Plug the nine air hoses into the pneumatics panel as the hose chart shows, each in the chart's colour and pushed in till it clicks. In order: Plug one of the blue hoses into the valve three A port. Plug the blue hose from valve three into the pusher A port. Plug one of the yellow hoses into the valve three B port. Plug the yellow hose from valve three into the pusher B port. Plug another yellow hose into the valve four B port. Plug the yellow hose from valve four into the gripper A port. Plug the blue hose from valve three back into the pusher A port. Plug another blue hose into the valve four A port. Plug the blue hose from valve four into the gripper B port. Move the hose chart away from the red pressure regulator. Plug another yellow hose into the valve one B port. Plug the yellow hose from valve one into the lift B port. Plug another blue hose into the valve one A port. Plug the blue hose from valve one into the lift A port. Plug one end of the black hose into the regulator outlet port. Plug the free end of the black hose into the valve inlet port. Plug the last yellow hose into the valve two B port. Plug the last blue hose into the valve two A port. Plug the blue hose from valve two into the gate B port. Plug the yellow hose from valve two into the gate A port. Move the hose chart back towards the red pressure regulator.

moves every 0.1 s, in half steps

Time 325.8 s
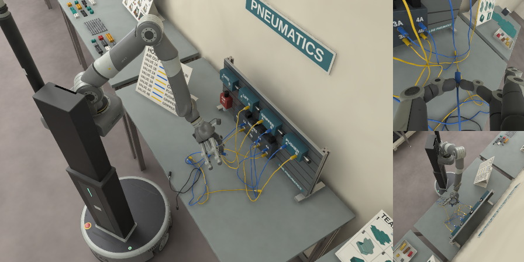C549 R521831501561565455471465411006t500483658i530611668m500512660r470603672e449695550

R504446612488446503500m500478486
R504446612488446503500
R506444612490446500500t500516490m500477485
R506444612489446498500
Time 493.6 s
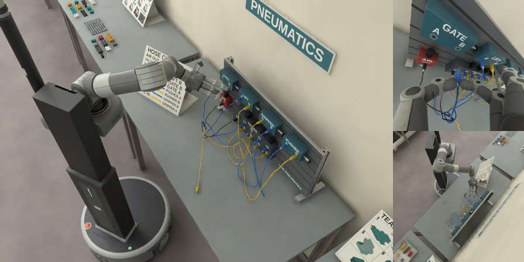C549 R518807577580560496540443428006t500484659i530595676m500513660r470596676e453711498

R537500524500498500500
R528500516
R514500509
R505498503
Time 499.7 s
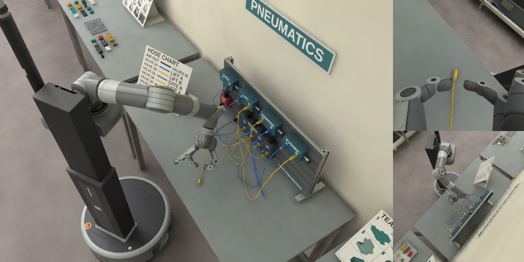C549 R496858493477575438403487520017t500477656i530621660m500517657r470620661e459734491

R513536495499512496500t500506497i500498501m500488495r500502498e511538504
R506516499t500498502i500505496m500506504r500504497e504516501
R502506500501500498500i500508493
R500500500502500500500
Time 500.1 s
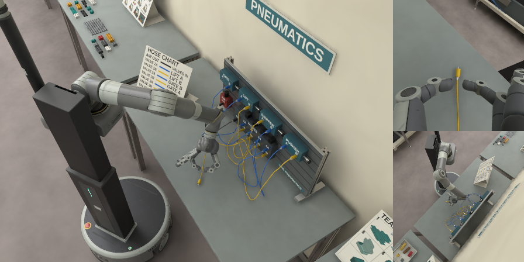C549 R498862492476575439404488524019t500477657i530623659m500520659r470624658e461739491

R500500500i500504496
hold
hold
hold
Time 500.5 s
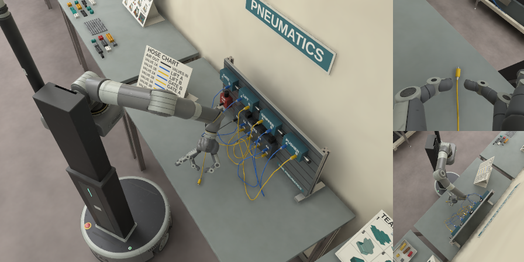C549 R498862492476575439404488523022t500476658i530625657m500521660r470623658e461739491

R495512489498504500500
R491528478498508500500
R490542474498510500500
R490548476498510500500e503542493
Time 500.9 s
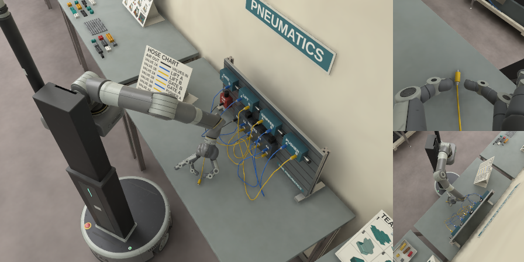C549 R496869488471574439405488530022t500476658i530625657m500522660r470623658e461744491

R494542485e503540495
R497530495e501528496
R500514500e502512501
hold
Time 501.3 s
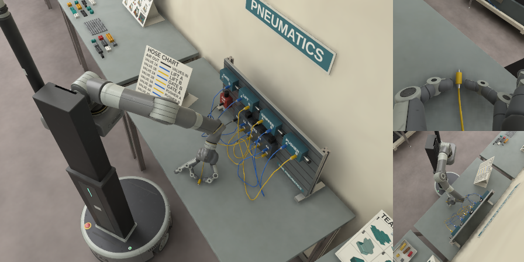C549 R495874486471574439406488531022t500477657i530625657m500522660r470623658e462750490

Rt500506501m500495500
hold
Rm500495500
Rt500504500m500495500
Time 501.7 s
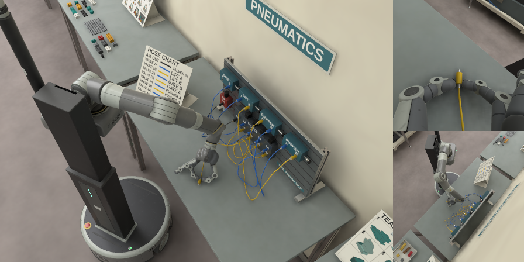C549 R496874486471574439406488531012t500482658i530625657m500517660r470623658e462750490

Rm500495500
R498502500t500503500m500495500
Rt500503500m500499500
Rt500501498i500499501m500495497r500501499
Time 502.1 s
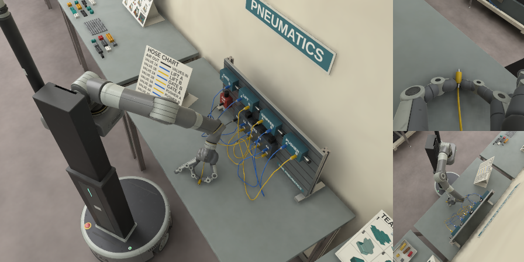C549 R496874486471574439406488531007t500484658i530625657m500514661r470623658e462750490

R498496500t500501498i500496503r500499500
R498488500t500502499i500495504m500494497r500499501
R500472500t500503499i500495504r500499501
R500454500i500496503m500494498r500500499e492464494
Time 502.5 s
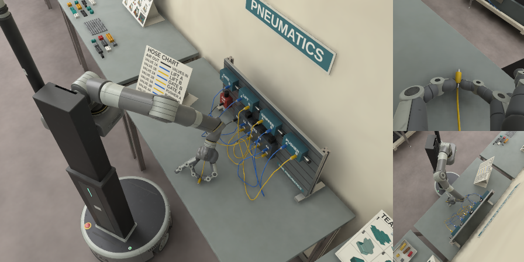C549 R495870486471574439406488531006t500483658i530620661m500513660r470621661e461747490

R498448500t500504498i500496504m500493497r500498501e489462490
R498458500t500505497i500495504r500497502
R500474500t500506497i500494504m500492496r500493505
R502488500i500494504m500491495r500493505
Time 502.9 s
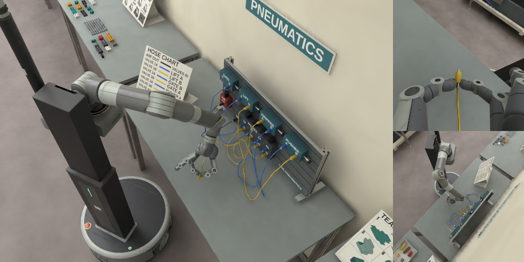C549 R495862486471574439406488531006t500483658i530613666m500513660r470616664e460740489

Rt500507497i500494504m500490495r500492505
R500500500t500507496i500495504m500489494r500493505
Rt500508496i500494504m500488494r500494504
Rt500508495i500494504m500487493r500494504
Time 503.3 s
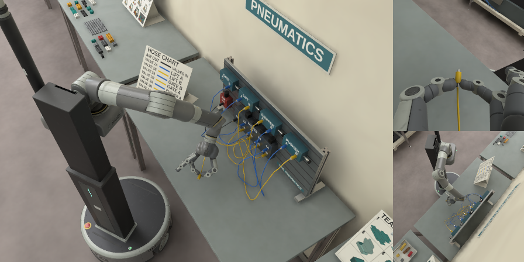C549 R495862486471574439406488531006t500483658i530607670m500513661r470608670e460739489

R498498500t500509495m500486492r500494503
R496488507500496500500i500495503r500495503
R489472515500488500500t500510494i500496502m500485491r500495503
R481446531500478502500e488448503
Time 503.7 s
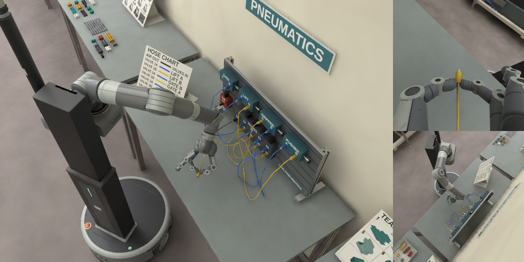C549 R494857489475574437404488524006t500483658i530602673m500513661r470601673e459736489

R473424543501470504500i500496502m500483490r500495502e481428507
R471414558499462504500t500511494i500496502r500496502e479420515
R472412570499456506500t500511493i500497501m500482489r500498501e478420522
R472416581500454508500t500512493i500499500r500501499e480424529
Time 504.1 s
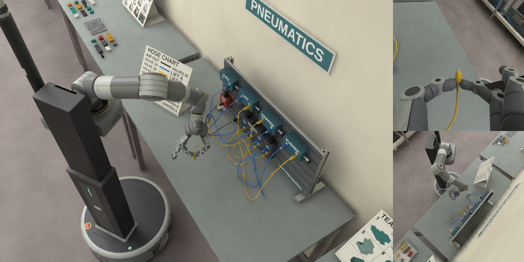C549 R488838503493574433401484493006t500483658i530598675m500513661r470598675e454719492

R475420586500450508500i500503499m500481488r500503498e479430534
R481424591500448508500t500513492i500505498m500480488r500505498e482442535
R488428595498446511500i500505498m500479487r500505498e486452536
R501438598496446511500t500514491i500503498r500504498e493466539
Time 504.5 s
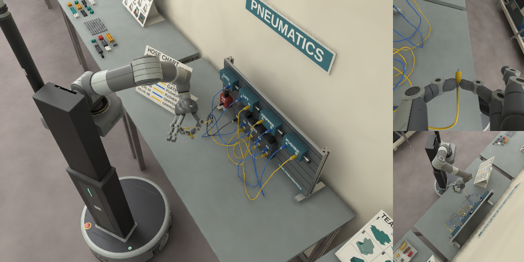C549 R485822523516574434414478454006t500484658i530603673m500513661r470603673e450705499

R513446600495444512500m500478486e499478537
R520452600495444512500m500478485e506488534
R524456599493444512500e509496529
R527460598492442510500t500515490m500476484e510502526
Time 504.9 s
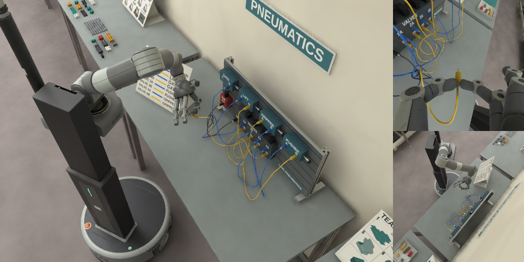C549 R490811546537573442444468424006t500484658i530604672m500513661r470604671e450702507

R527462594492444508500e511508520
R524470585489446507500t500516489i500499500m500475483r500499501e515516513
R524482576489446505500e518524508
R524492568490448500500t500517489i500498501m500474482r500498501e521530501
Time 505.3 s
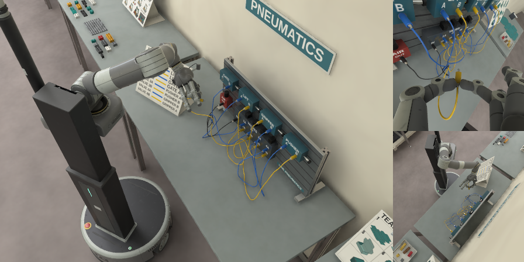C549 R496805565555571456482459411006t500484658i530603672m500513661r470604672e454705510

R523500560489448498500e521538493
R519504555489448496500t500518488i500498501m500473481r500498501e521544487
R519506555489450496500e521546483
R521508553488450495500t500519487i500498501m500472480r500498501e519552475
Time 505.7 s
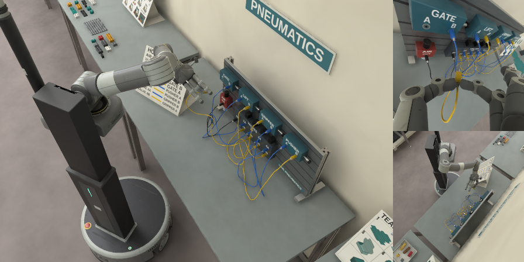C549 R501806578570566474515450415006t500484659i530601673m500513661r470602673e459714509

R523508552490448494500i500498501m500471479r500497501e515556468
R527506553492450494500e514560462
R531506552494456493500t500520486i500498501m500470478r500498501e513558466
R539506544497470495500e510546481
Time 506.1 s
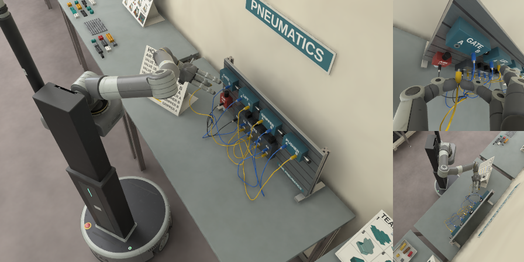C549 R508807590578562495541443429006t500484659i530599674m500513661r470599674e462726503

R545504534499484496500t500521485i500498501m500469476r500498501e509534494
R539502526e507520504
R528500516t500521484i500498501m500468475r500498501e505514505
R516500508t500520485i500497502m500469477r500497501
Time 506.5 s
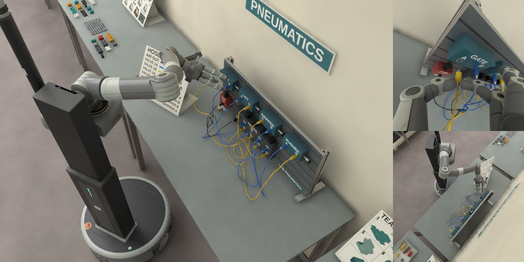C549 R516807595579561498543442431006t500484659i530597675m500513661r470597675e464730504

R507500503t500519487i500496502m500471480r500497502
Rt500515489i500493503m500476484r500493503
R500502500t500512492i500493503m500481488r500493503
Rt500511493i500497501m500483490r500497501
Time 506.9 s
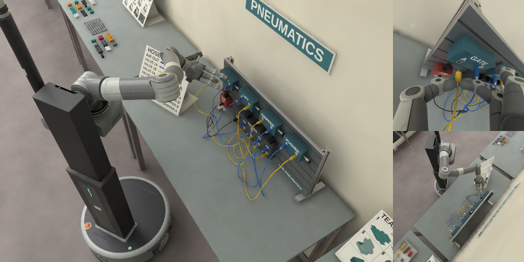C549 R516807596579561498543442430006t500484659i530590678m500513661r470590678e464731504

R500500500i500501500r500501500
Ri500503499r500503499
R502500500
R509500504500498500500i500502499r500502499
R514500509500496500500
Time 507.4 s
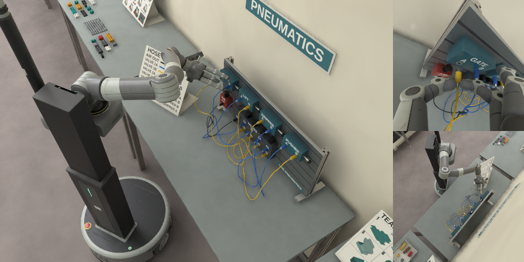C549 R518807596579561499544442431006t500484659i530593677m500513661r470593677e464731504

R517500510
R517498510502498500500
R513498509
R509500504e503512495
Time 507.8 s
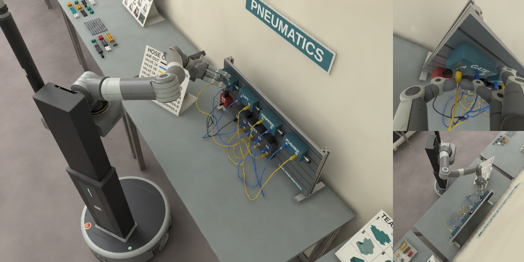C549 R520807598579561500545443431006t500484659i530594677m500513661r470594677e464732505

R507500503506494492500t500512492m500482489r500501500
R506502501510488483500t500514490i500501500m500478486
R504502499513484476500t500516489m500475483
R504502499516484474500t500518488m500472481
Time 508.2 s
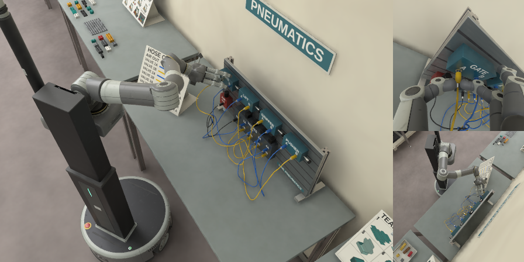C549 R521807598586550512543443431006t500484658i530595676m500513661r470595677e464737499

R502502500517482475500t500520486m500470477e487544454
R502500500516482474500t500522484m500467474
R504500499516482474500
R506502501515484476500
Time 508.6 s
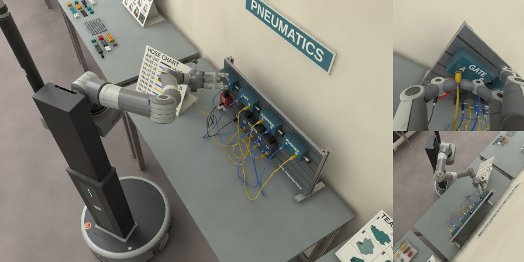C549 R521807598591531528541443429006t500484658i530595677m500513661r470595677e461746489

R509502502512488481500m500467475
R512500505507492488500
R516498506
R518498508
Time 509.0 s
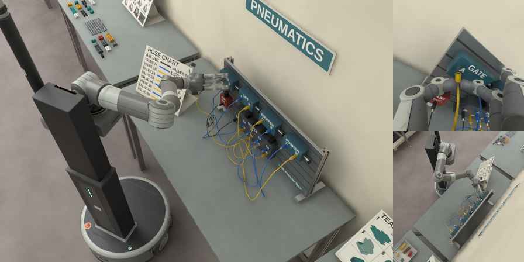C549 R521807599591523534541443429006t500484658i530595677m500513661r470595677e460750486

R521498509
R523500509
Rt500521485
hold
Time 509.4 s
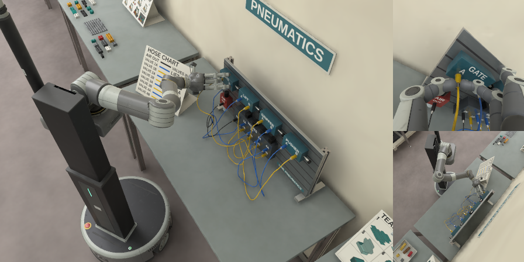C549 R522807599591523534541443429006t500484658i530595677m500513660r470595677e460749487

R516500506
hold
Rt500516489m500473482
R514500505t500506497m500490495
R511500502t500499500m500500501
R504500499t500498500m500502500
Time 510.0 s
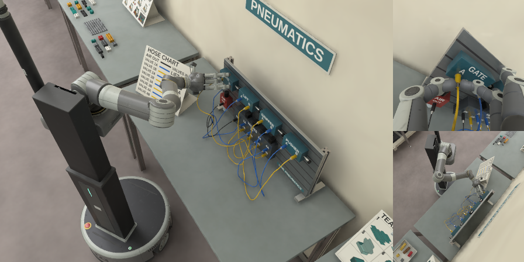C549 R522807599591523534541443429006t500483658i530595677m500513660r470595677e460749486

R495498497t500496500m500504500
R478488495t500495500m500505500e493506489
R459478491500502502500t500489500i500514492m500512500r500515492e491504481
R446470488499508513500t500489501i500517491m500512500r500517491e491506481
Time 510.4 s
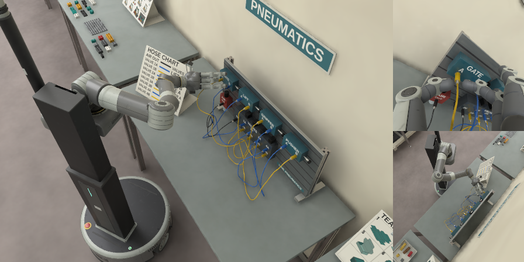C549 R516803598591525533541444428021t500476658i530601674m500521660r470602673e459750484

R441464487496516526500t500492500i500517490r500517490e497500495
R435462503498508533500i500516489r500514490e496478501
R428454527502492534500r500510492e490454494
R432454551510472524500i500510491r500511491e480468476
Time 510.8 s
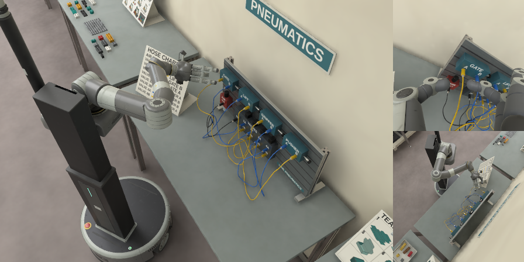C549 R501795601583545534553455429034t500470658i530620661m500528660r470619662e457745482

R443460571519454512500e470506454
R451464578525448509500i500504496
R456470572523448509500
R460474565519448512500i500505496
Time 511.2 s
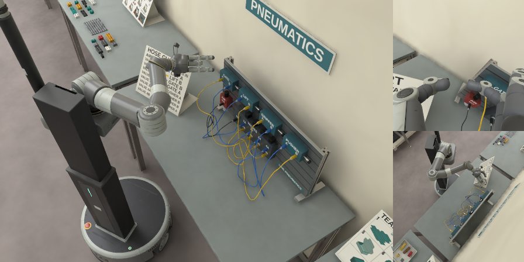C549 R490788618561542567579469447034t500470658i530620661m500528660r470624657e451746474

R463480554511452514500i500505496
R469486544506456515500i500505496
R474490539504458516500i500502498
R480492529501466514500
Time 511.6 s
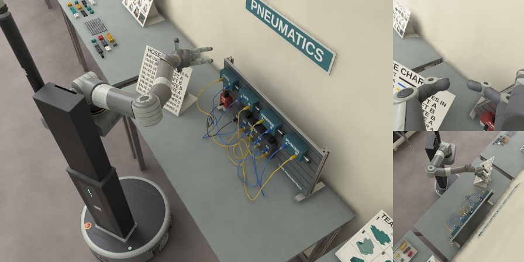C549 R483785628532545583595481474034t500470658i530624657m500528660r470624657e448732474

R486496520498474511500
R490500517498478509500
R492498516496480509500
R492498516496480509500
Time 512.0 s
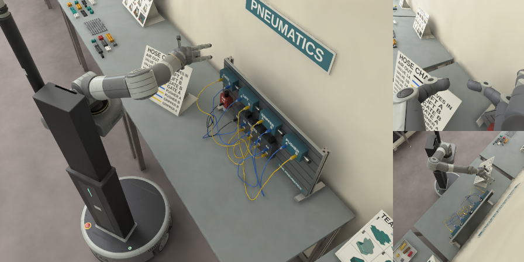C549 R480785631515549586599487490034t500470658i530625657m500528660r470624657e445709486

R488498519494478508500
R486500520490474509500e471402612
R487500522486474510500e478428606
R487502522484474510500e489456591
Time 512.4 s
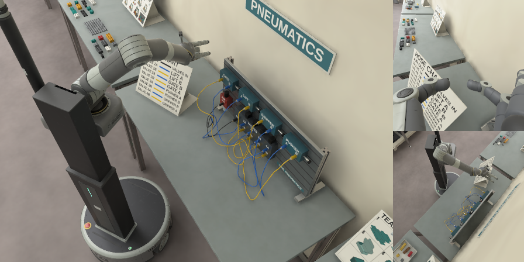C549 R477785636495556583599494510034t500470658i530625657m500528660r470624657e440689507

R485504522482472510500e495468592
R484506526476470512500
R481506531472470511500
R479508534469468507500
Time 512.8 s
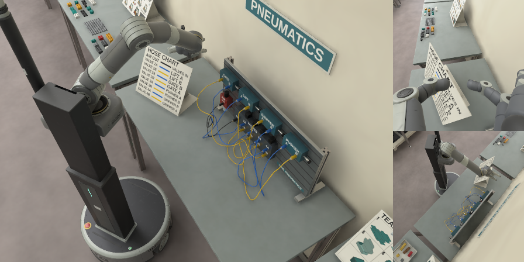C549 R473787642472568568595506532034t500470658i530625657m500528660r470624657e440685528

R479512534465468506500
R480514536462468505500
R478516538459468501500
R479518540456466498500
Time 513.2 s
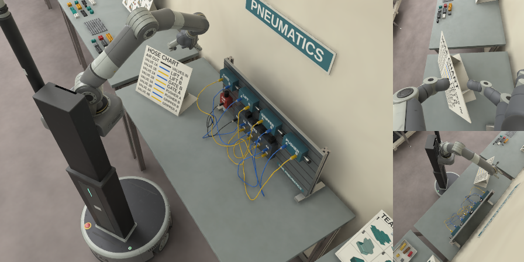C549 R468790648457583537584521550034t500470658i530625657m500528660r470624657e442689550

R477518540454464497500
R475522541452462495500
R473524543453460493500
R473524541457460492500
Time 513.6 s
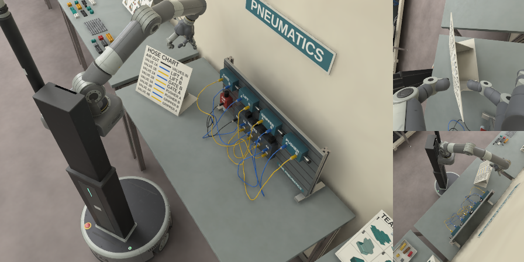C549 R463794656456590493569538562034t500470658i530625657m500528660r470624657e442702578

R474524537459460491500
R477522532465464492500
R479518525474472494500
R487512513485482495500
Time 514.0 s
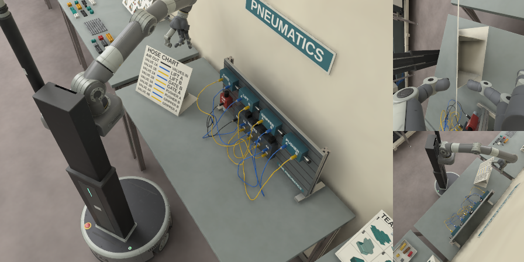C549 R459798662466587464557549566034t500470658i530625657m500528660r470624657e434720601

hold
hold
hold
hold
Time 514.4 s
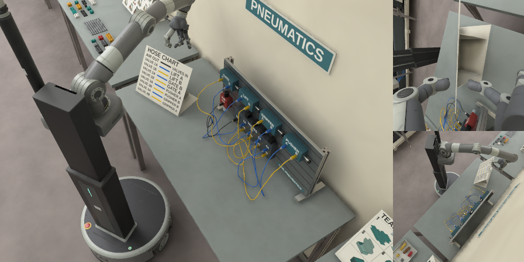C549 R459798662468587462556550566034t500470658i530625657m500528660r470624657e432722604

R498502500
hold
Rt500493508i500495504m500507507r500496504
Rt500476518i500485512m500526517r500485511
Rt500455520i500473517m500548518r500473517
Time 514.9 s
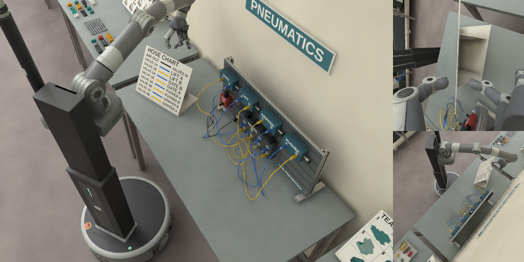C549 R459798662467587462556550566049t500463665i530620661m500536668r470620661e432723604

Rt500446511i500471517m500553510r500476515
Rt500462503i500479511r500485508
Rt500477497r500490504
Rt500490497i500496502m500506499
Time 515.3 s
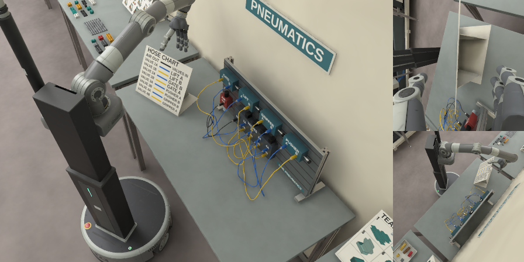C549 R459798662467587462556550566151t500413678i530592677m500588679r470595677e432723604

hold
R500502498t500502499i500495501m500496500r500494501
R494514493498500500500t500511500i500487500m500488500r500487500
R489526488t500512500
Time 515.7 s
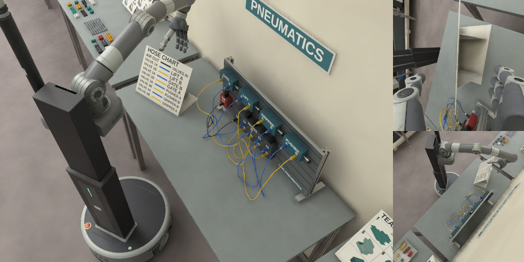C549 R458800661467586462556550566148t500413676i530586679m500584679r470585679e433722603

R486538483t500510499i500490499m500490499r500490499
R483542479500498500500t500507499i500489499m500490499r500489499
R483542481t500506500i500488500m500489500r500488500
R486538483t500506500i500488500m500488500r500488500
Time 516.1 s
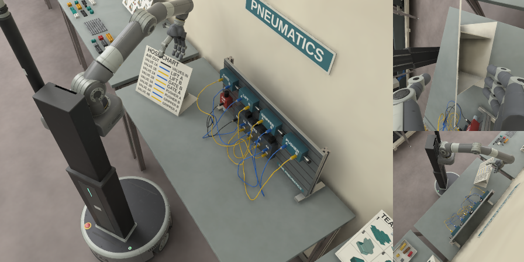C549 R455809657468586461555551566123t500424676i530570678m500571678r470570678e434719601

R488534484t500507500i500487500m500487500r500487500
R490526486t500507500i500488500m500488500r500488500
R494514493t500508500i500488500m500488500r500488500
Rt500509499i500488500m500488500r500488500
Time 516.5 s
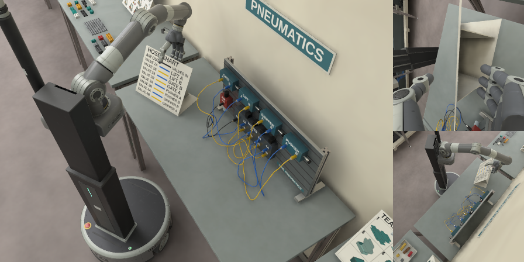C549 R453815654468586461555551566102t500431676i530556678m500556678r470556678e435718599

R500500500t500510499i500488500m500488500r500488500
Rt500511500i500488500m500488500r500488500
Rt500511500i500488500m500488500r500488500
Rt500511500i500488500m500488500r500488500
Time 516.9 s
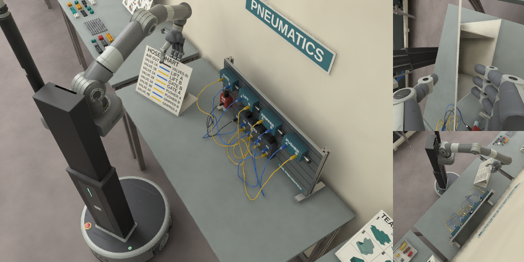C549 R453815654468586461555551566077t500442676i530542678m500542678r470542678e435718599

Rt500510500i500489500m500488500r500489500
Rt500512500i500495500m500495500r500495500
Rt500512500i500495500m500495500r500496500
Rt500512500r500498500
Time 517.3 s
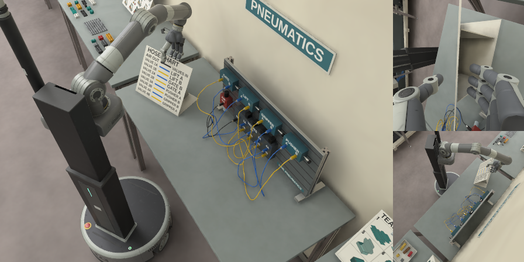C549 R453815654468586461555551566055t500455676i530533678m500533678r470533678e435718599

Rt500512500i500498500m500498500
Rt500503500i500498500m500497500r500497500
Rt500513496i500492498m500492498r500492498
Rt500502500i500499500m500499500r500499500
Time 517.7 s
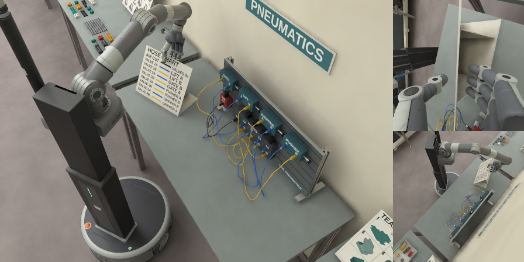C549 R453815655468586461555551566041t500464676i530529678m500528678r470529678e435718599

Rt500513497i500495499m500495499r500495499
Rt500500502i500499501m500499501r500499501
Rt500508501i500497501m500497501r500497501
Rt500501502i500497501m500497501r500497501
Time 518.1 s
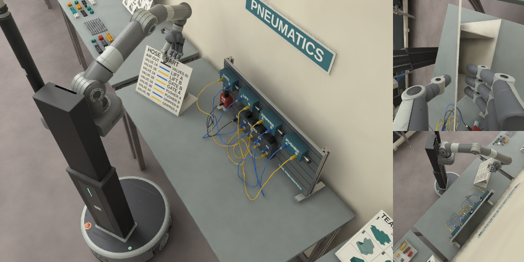C549 R453815655468586461555551566031t500471675i530526678m500525678r470526678e435718599

Rt500503500i500496500m500496500r500496500
Rt500504500i500496500m500496500r500496500
Rt500511496i500495498m500494498r500495498
Rt500503500i500498500m500499500r500498500
